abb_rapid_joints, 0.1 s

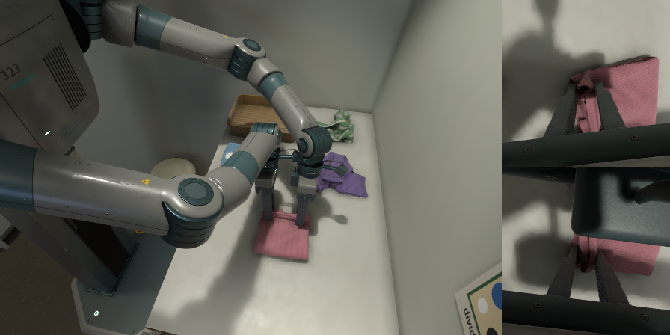R joints 70 -5 -101 72 -116 89 -98, 580 80 20, 12 -25 -96, -1 -97 25, 29. L joints 66 23 -87 73 81 -67 -131, 675 78 20, 0 -26 -97, 1 -97 26, 29. Torso joints 779. Base. Camera 633 -417 772, -14 66 -74, 98 20 -1
T_ROB_R: MoveAbsJ [69.9,-4.9,-101.0,72.4,-116.1,89.2,-97.8], vmax, fine, tool0;
T_ROB_R: g_MoveTo 29.3;
T_ROB_L: MoveAbsJ [66.4,23.3,-86.8,73.1,81.0,-66.5,-131.3], vmax, fine, tool0;
T_ROB_L: g_MoveTo 28.7;
Set_torso [779.4];
Set_base [0.0,0.0,0.0];

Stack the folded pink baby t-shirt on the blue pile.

T_ROB_R: MoveAbsJ [70.0,-7.6,-102.6,68.5,-115.4,92.2,-98.5], vmax, fine, tool0;
T_ROB_R: g_MoveTo 23.3;
T_ROB_L: MoveAbsJ [64.6,24.8,-84.8,73.5,82.9,-63.6,-134.1], vmax, fine, tool0;
T_ROB_L: g_MoveTo 23.7;
Set_base [0.0,0.2,0.0];
